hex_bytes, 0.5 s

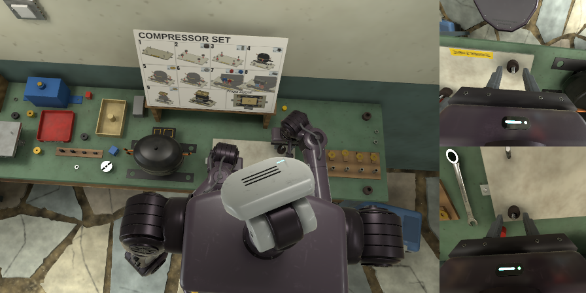R 226 1285 436, 0 100 0, -100 0 5, 44. L 18 1284 339, 0 100 0, -100 0 6, 44. Base. Camera 1339, 0 95 32, 100 0 0

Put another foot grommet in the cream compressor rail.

6F643D6DA8097237FD9AB7C999C4427FF5977FE98D800800800
